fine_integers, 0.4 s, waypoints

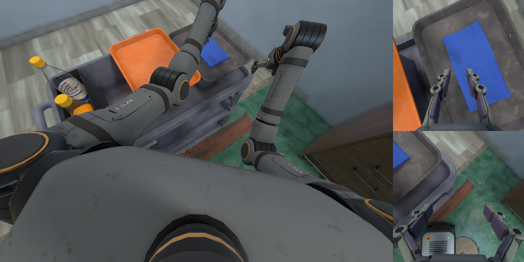R 583 -193 930, 44 -5 -90, -1 -100 5, 106. L 732 119 922, 38 24 -90, 41 -91 -7, 36. Camera 110 11 1355, 35 7 -93, 20 -98 0
58325,-19287,92993,30070,5,6982,10594,73227,11881,92166,-28513,-5896,-6399,3622

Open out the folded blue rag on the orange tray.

58340,-19255,92942,30069,6,6973,10597,73248,12073,87402,-28611,-5764,-6144,3621
